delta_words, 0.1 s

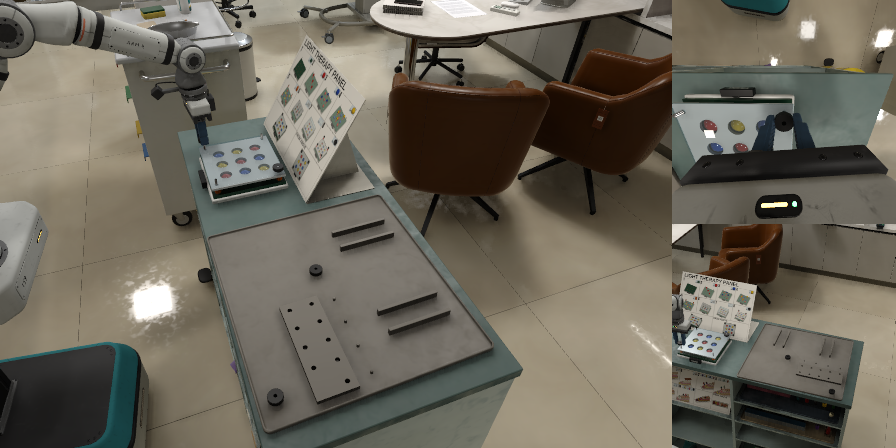R -351 694 1127, 0 100 0, -44 0 90, 25. Base. Camera 781, 1 66 75, 100 -1 0

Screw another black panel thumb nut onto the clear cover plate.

R down 7 tipaway 0 close 25 B500500500
